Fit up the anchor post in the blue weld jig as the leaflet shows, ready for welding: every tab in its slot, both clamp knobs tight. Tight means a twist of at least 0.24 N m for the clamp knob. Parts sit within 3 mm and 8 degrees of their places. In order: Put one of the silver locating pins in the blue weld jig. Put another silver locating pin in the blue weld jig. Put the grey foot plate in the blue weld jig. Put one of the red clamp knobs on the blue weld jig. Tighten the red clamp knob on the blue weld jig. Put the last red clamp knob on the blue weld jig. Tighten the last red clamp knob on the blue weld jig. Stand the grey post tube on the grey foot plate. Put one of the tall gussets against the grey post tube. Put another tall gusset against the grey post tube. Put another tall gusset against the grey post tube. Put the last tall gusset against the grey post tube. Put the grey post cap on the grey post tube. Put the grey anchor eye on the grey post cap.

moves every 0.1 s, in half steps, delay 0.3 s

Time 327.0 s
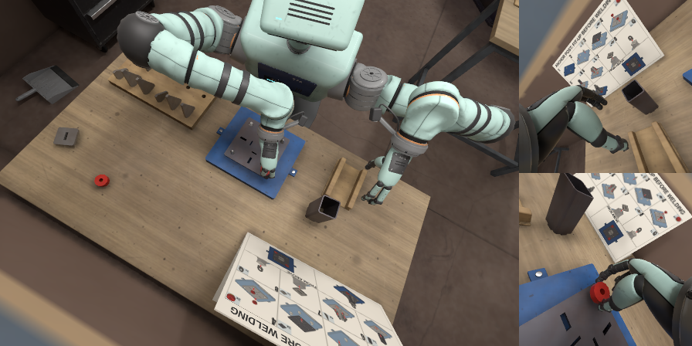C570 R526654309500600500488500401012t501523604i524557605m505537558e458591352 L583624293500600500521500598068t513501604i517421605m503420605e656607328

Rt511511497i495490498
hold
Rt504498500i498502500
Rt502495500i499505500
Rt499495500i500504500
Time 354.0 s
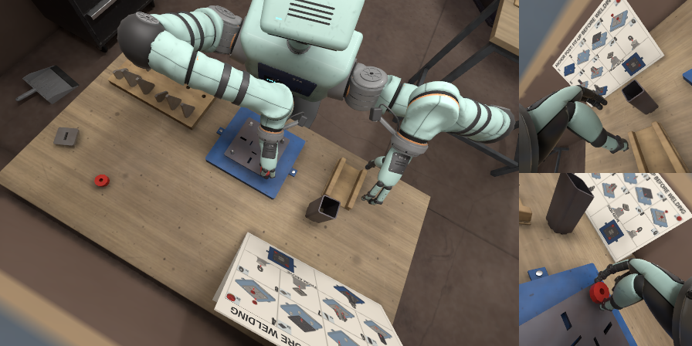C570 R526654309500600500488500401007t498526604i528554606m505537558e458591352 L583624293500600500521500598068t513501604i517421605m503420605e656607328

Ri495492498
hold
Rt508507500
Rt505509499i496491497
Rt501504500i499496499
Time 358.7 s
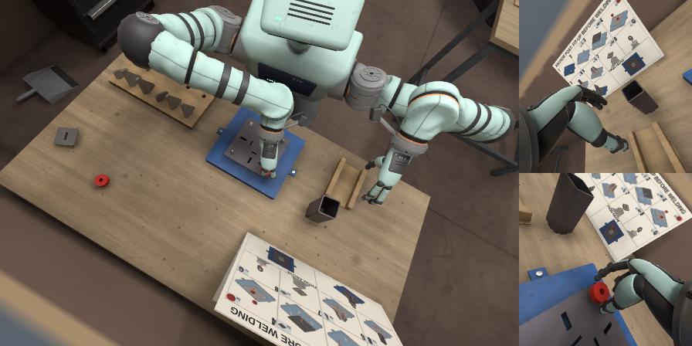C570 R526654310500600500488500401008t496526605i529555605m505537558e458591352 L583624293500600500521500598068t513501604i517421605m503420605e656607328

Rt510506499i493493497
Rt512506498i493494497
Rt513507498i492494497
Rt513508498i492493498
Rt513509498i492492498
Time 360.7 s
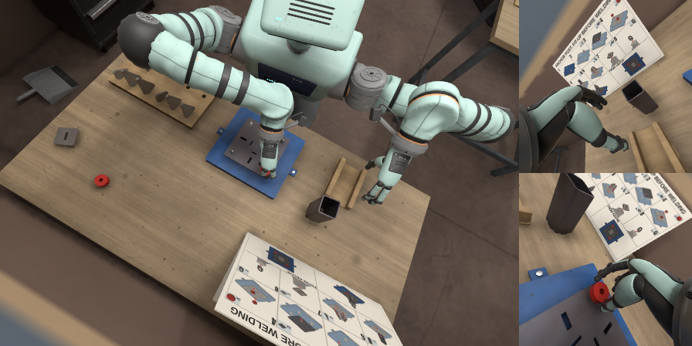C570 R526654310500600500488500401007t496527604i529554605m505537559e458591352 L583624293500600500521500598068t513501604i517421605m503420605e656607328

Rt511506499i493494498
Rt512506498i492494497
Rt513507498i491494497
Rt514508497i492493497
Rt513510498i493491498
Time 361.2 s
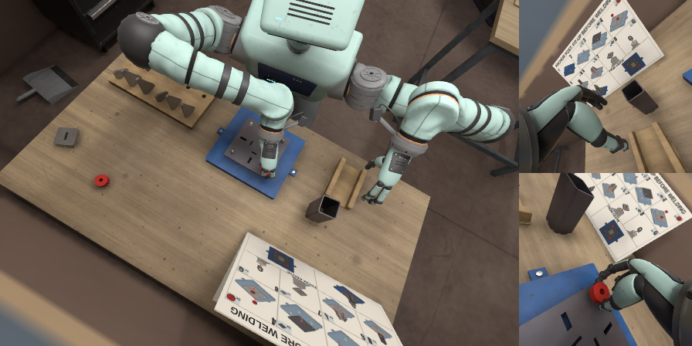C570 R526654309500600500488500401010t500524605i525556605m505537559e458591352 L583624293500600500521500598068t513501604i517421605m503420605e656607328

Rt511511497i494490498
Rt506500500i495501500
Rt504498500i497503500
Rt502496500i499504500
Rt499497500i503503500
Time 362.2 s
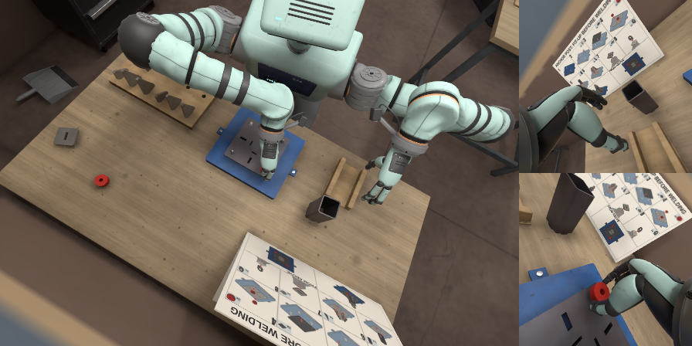C570 R526654309500600500488500401023t509516605i518565605m505537559e458591352 L583624293500600500521500598068t513501604i517421605m503420605e656607328

Rt507512500i495489498
Rt509512500i493488498
Rt509507500i494493498
Rt509506500
Rt510506499i493494497
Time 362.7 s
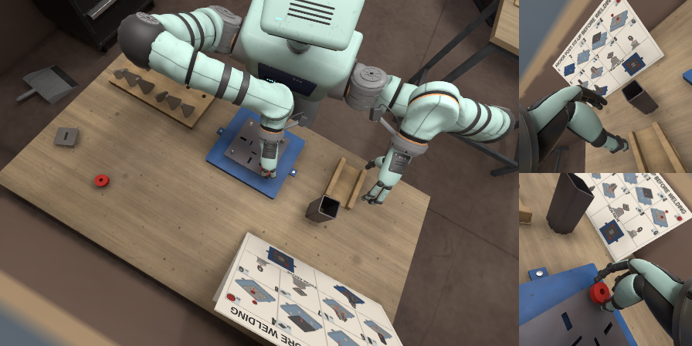C570 R526654310500600500488500401006t497527604i529554605m505537559e458591352 L583624293500600500521500598068t513501604i517421605m503420605e656607328

Rt512506499i493494498
Rt513507498i492494498
Rt513508498i491493498
Rt513509497i492492497
Rt511510497i493491497
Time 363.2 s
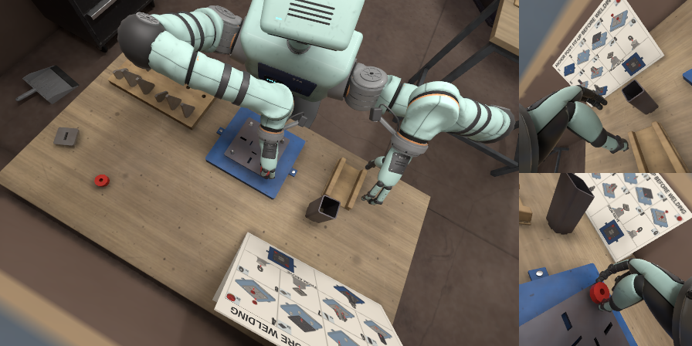C570 R526654309500600500488500401011t501523605i524557605m505537559e458591352 L583624293500600500521500598068t513501604i517421605m503420605e656607328

Rt509512497
Rt504499500i497502500
Rt503496499i499505500
Rt500496499i500505500
Rt494498500i506503500
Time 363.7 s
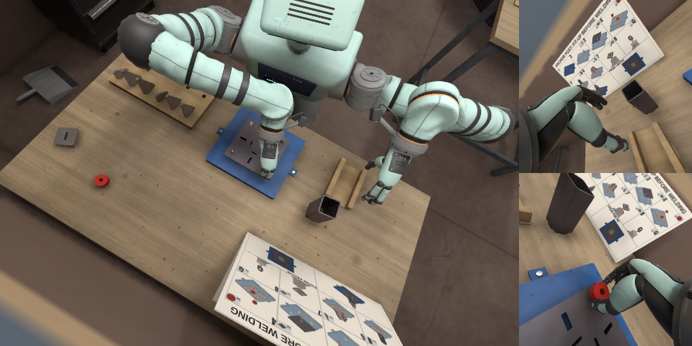C570 R526654309500600500488500401017t513520605i512561605m505537559e458591352 L583624293500600500521500598068t513501604i517421605m503420605e656607328

Rt486502500i514498500
Rt482507500i517493500
Rt486509499i513491500
Rt495509500i505491500
Rt503511500i497490499
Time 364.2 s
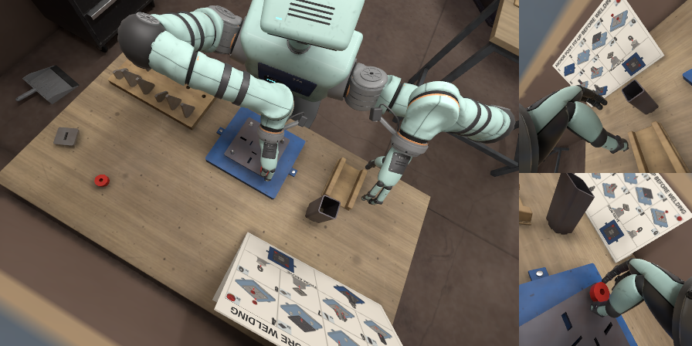C570 R526654309500600500488500401022t505517604i521565605m505537559e458591352 L583624293500600500521500598068t513501604i517421605m503420605e656607328

Rt508512500i493488498
Rt510508500i494492498
Rt510506500
Rt510506500i494494498
Rt511506499i493494498
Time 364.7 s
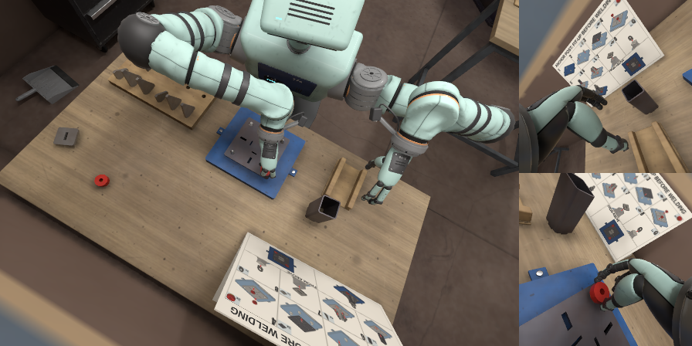C570 R526654310500600500488500401006t497527604i528554605m505537559e458591352 L583624293500600500521500598068t513501604i517421605m503420605e656607328

Rt512507498i492494497
Rt513507497i492493497
Rt513509497i492492497
Rt512510497i493491497
Rt510511497i495490498
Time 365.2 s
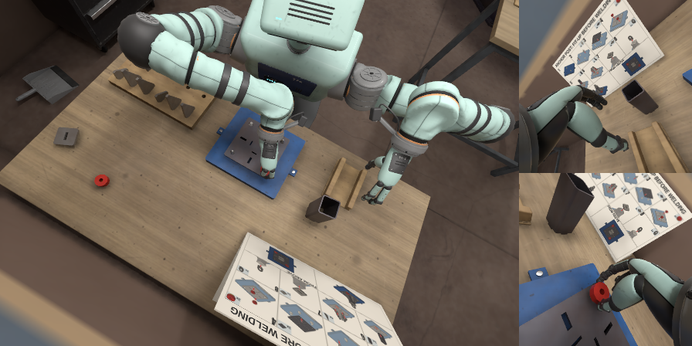C570 R526654309500600500488500401014t504522605i521558605m505537559e458591352 L583624293500600500521500598068t513501604i517421605m503420605e656607328

Rt505500500i496501500
Rt503497500i498504500
Rt502496500i499505500
Rt497497500i503503500
Rt489500500i511500500
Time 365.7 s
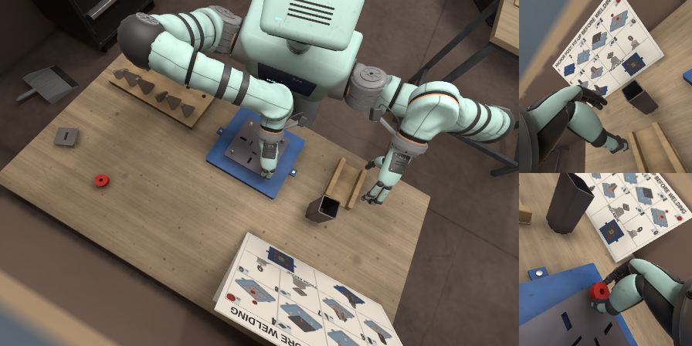C570 R526654309500600500488500401018t513519605i512562605m505537559e458591352 L583624293500600500521500598068t513501604i517421605m503420605e656607328

Rt482505500i516495500
Rt483508499i516492500
Rt490509499i508492500
Rt500511500i500490499
Rt507512500i494489498
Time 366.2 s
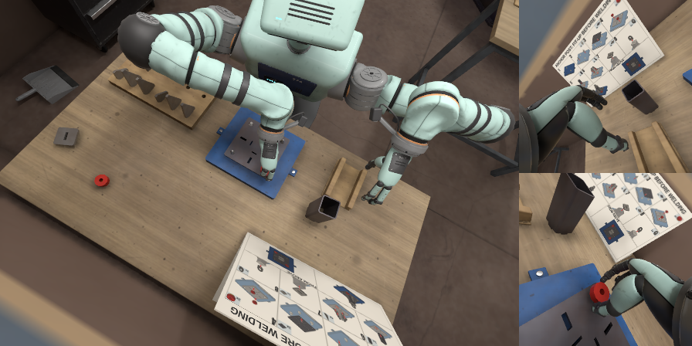C570 R526654309500600500488500401019t501518605i525563605m505537559e458591352 L583624293500600500521500598068t513501604i517421605m503420605e656607328

Rt509511499i493489497
Rt510507500i495493498
Rt511505500i495493498
Rt512505500i494494498
Rt512506499i492494498
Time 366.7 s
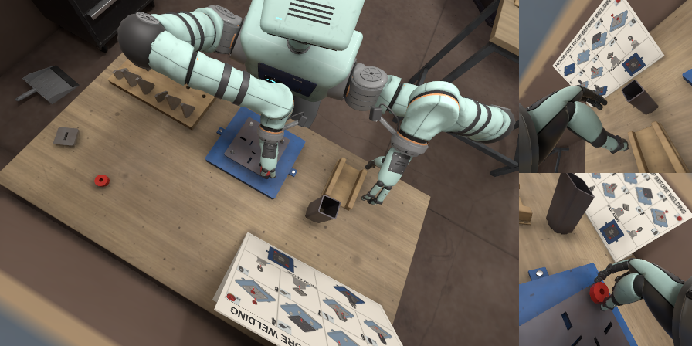C570 R526654310500600500488500401006t496527604i528554605m505537559e458591352 L583624293500600500521500598068t513501604i517421605m503420605e656607328

Rt513507498i491494497
Rt513508497i491493497
Rt513509497i493492497
Rt511511497i494490498
Ri497490498
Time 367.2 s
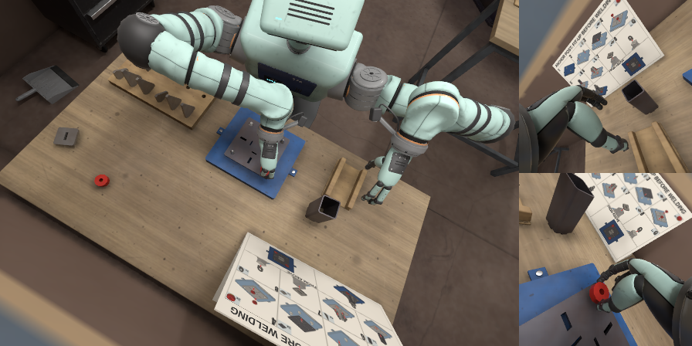C570 R526654309500600500488500401014t504522605i520559605m505537559e458591352 L583624293500600500521500598068t513501604i517421605m503420605e656607328

Rt504498500i497503500
Rt502495500i499505500
Rt500496500i501505500
Rt492498500i507502500
Rt485503500i515497500
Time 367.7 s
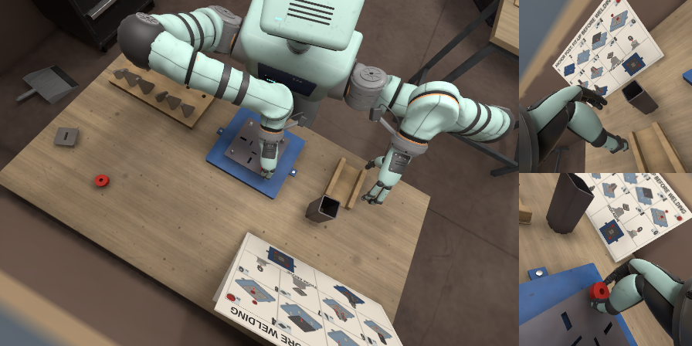C570 R526654309500600500488500401018t513519605i512562605m505537559e458591352 L583624293500600500521500598068t513501604i517421605m503420605e657607328

Rt482507500i517493500
Rt487509499i511492500
Rt496510499i503491499
Rt505512500i496489498
Rt509512500i494488498
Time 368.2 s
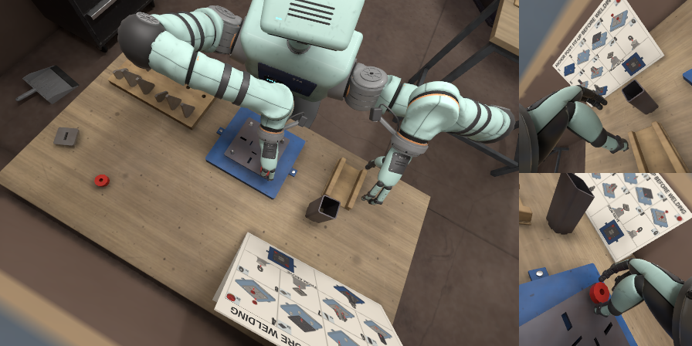C570 R526654309500600500488500401017t498520605i528561605m505537559e458591352 L583624293500600500521500598068t513501604i517421605m503420605e656607328

Rt510507500i495492498
Rt510506500i494493498
Rt511506500i493494498
R500498502t512506499i493494498
Rt512507498i492494497
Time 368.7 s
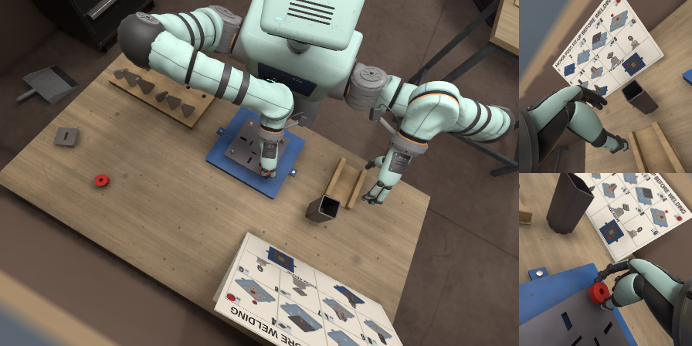C570 R526654310500600500488500401007t497527604i528554605m505537559e458591352 L583624293500600500521500598068t513501604i517421605m503420605e656607328

Rt513508497i492493497
Rt513509497i492492497
Rt512510497i493491498
Rt510511497
Rt505499500i497502500
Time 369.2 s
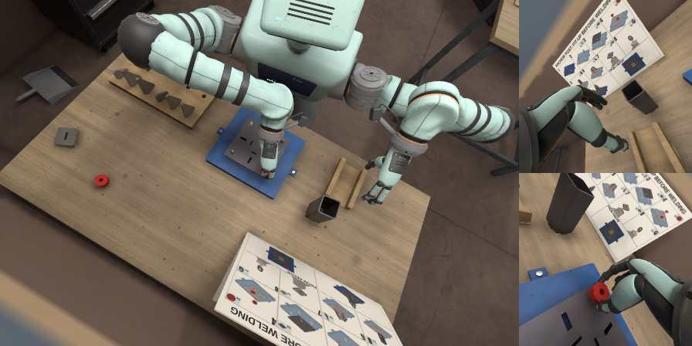C570 R526654309500600500488500401015t506521605i519559605m505537559e458591351 L583624293500600500521500598068t513501604i517421605m503420605e656607328

Rt502496500i498504500
Rt501496500i499505500
Rt496497500i505503500
Rt488501500i512499500
Rt482506500i517494500
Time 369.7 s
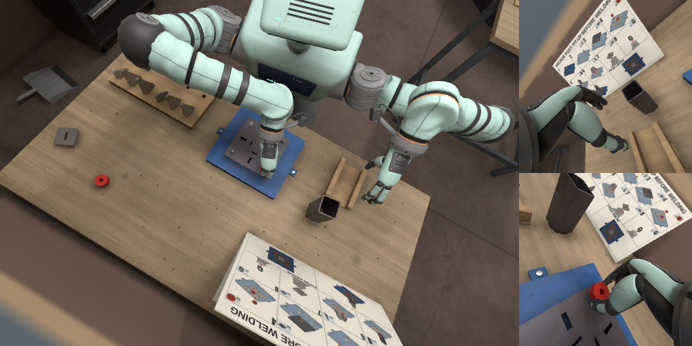C570 R526654309500600500488500401020t514518605i512563605m505537559e459591351 L583624293500600500521500598068t513501604i517421605m503420605e657607328

R498498504t484509499i514492500
Rt493510499i507492499
Rt502511500i499490499
Rt508512500i494488498
Rt510508500i494491498
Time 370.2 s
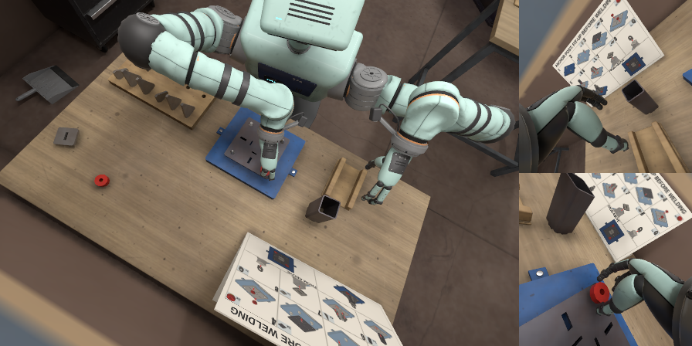C570 R526654310500600500488500401014t496522604i530559605m505537559e458591352 L583624293500600500521500598068t513501604i517421605m503420605e656607328

Ri494493498
Rt510506500i494493498
Rt511506499i493494498
Rt512506498i492494497
Rt513507497i491494497
